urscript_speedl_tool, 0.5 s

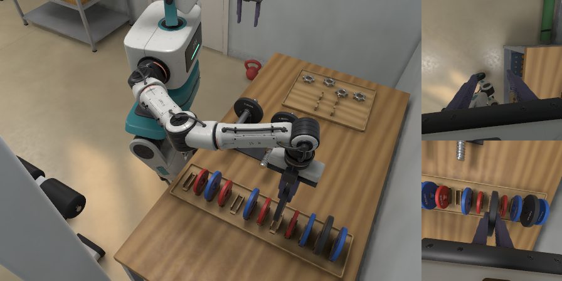R 200 799 479, -1 100 0, 87 1 -48, 15. L 168 830 1474, 0 100 0, 91 0 -41, 75. Base. Camera 988, -1 76 65, 100 1 0

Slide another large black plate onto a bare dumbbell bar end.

speedl(in_tool([0.028, -0.030, -0.063, 0.00, 0.00, 0.41]), a=5) # right
rq_move(255) # right
speedl(in_tool([0.000, 0.000, 0.000, 0.00, 0.00, 0.00]), a=5) # left
rq_move(106) # left
set_base([0.000, 0.000, 0.000])
